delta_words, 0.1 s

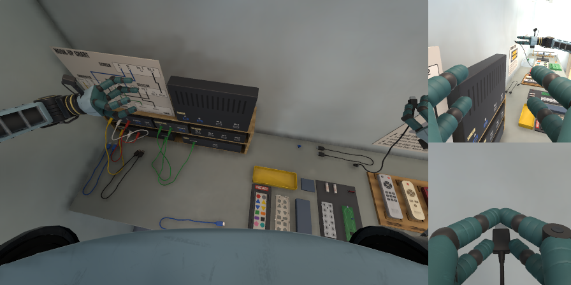R 601 388 351, -2 -3 100, 100 0 2, 0, tips 19 -4 130, 19 6 130, -19 17 131, -19 -13 131. L -241 369 366, 98 -9 15, 15 -1 -99, 59, tips 19 38 131, 19 -38 131, -19 -38 131, -19 38 131. Base. Head 0 60. Camera 1615, 0 87 49, 100 0 0

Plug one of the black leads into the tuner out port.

R up 54 away 1 ccw 8t500514493i500478487m500475488r500524487 L right 0 open 1t500500500i500500500m500500500r500500500 B500500500
